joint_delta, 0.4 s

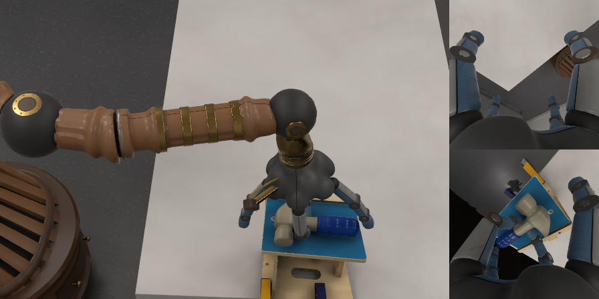R joints 34 87 -85 44 80 -83 -75, 935 -430 242, 14 -5 -99, 7 100 -4, 19, tips 0 -19 178, 116 0 177, 0 19 178, -116 0 177. L joints 35 102 -82 65 -82 102 -58, 834 275 449, 0 0 -100, 0 -100 0, 195, tips 0 110 179, 110 0 179, 0 -110 179, -110 0 179. Torso joints 329. Camera 850 -1256 1399, -5 65 -76, 100 5 -2

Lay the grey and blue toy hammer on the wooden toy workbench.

R501499500501500500501504t500497500i500500500m500502500r500500500 L500500500499500500500500
